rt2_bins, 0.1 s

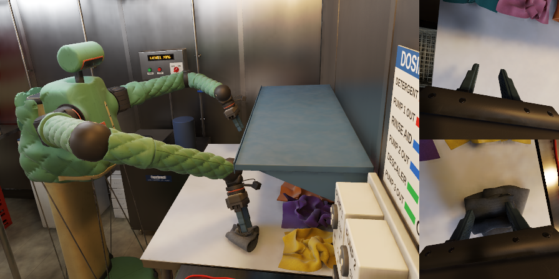R 886 -324 931, 32 -35 -88, -4 -93 36, 62. L 732 359 1069, 42 -1 -91, 0 -100 0, 40. Base. Camera 1104 -1336 1646, -29 89 -34, 96 28 -8

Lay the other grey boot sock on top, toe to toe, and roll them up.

0 128 126 128 131 128 129 102 128 128 128 128 128 128 161 128 128 128
